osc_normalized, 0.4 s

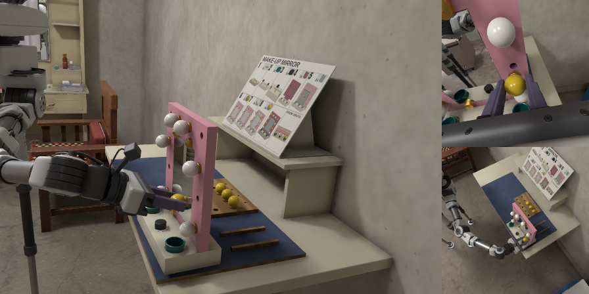R 810 -461 164, 84 43 -34, 45 -89 0, 32. Base. Camera 909 -1170 501, -2 96 -28, 100 4 7

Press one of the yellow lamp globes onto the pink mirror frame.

[0.053, 0.027, 0.001, 0.012, -0.009, 0.033, 0.57, 0.000, 0.000, 0.000]
